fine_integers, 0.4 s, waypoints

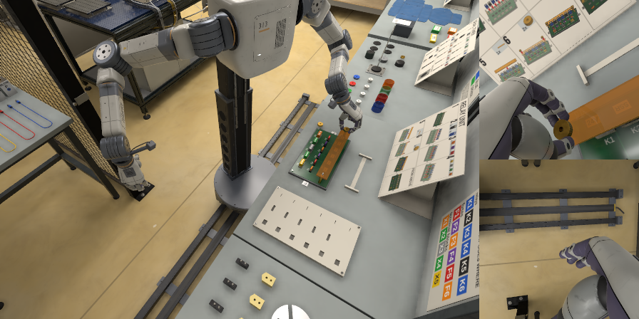R 62 -582 101, -66 24 -71, 67 -24 -71, 96, tips 15 -12 123, 21 106 124, 4 106 125, -13 107 122, -28 104 102. L 396 253 83, 0 0 -100, -90 -43 0, 19, tips 15 -29 124, 23 -63 125, 6 -63 125, -10 -40 60, -21 -40 55. Base. Camera 786 -628 910, -51 37 -78, 60 80 -2
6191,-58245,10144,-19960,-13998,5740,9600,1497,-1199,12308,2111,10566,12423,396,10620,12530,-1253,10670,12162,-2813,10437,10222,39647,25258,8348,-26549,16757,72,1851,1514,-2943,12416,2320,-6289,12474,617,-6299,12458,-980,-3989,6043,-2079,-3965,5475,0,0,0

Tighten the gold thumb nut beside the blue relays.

6195,-58219,10153,-19960,-13995,5745,9600,1493,-1193,12310,2112,10562,12425,393,10616,12531,-1256,10666,12164,-2815,10434,10224,39615,25248,8351,-16602,26715,68,382,1622,-4597,11966,2248,-5590,12291,622,-5544,12216,-972,-4129,5672,-2111,-4040,5183,-1,-5,-1
